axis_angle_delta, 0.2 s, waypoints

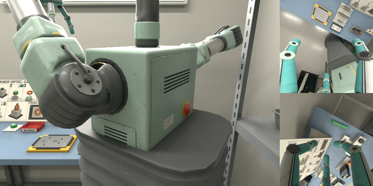R 223 -675 249, 18 -20 -96, -51 82 -27, 48, tips 0 -36 147, 26 15 147, -26 15 147. L 452 -11 584, 0 0 -100, 0 -100 0, 142, tips 0 82 147, 71 -41 147, -71 -41 147. Base. Camera -248 416 554, 55 -79 -28, -82 -57 0

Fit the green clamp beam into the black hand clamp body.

right position: -3.6 -6.1 -16.6; rotation: -0.58 -0.07 0.81 8.7; gripper: 4.2; thumb: 0.0 0.7 0.0; index: -0.2 -0.1 0.0; middle: 0.2 -0.1 0.0
left position: 0.0 -0.1 0.0; rotation: -0.08 -0.99 0.07 0.1
base: 0.0 0.0 0.0
